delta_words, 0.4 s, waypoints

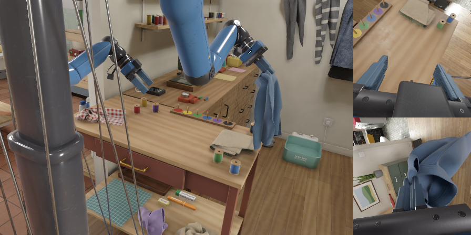R 376 245 1007, 67 61 -43, -54 79 28, 4. L -102 362 1093, 71 70 -7, -10 1 -99, 94. Base. Camera 1419, 3 42 91, 100 -7 0

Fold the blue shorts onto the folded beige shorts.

R right 0 tipaway 0 close 4 L right 0 B500500500
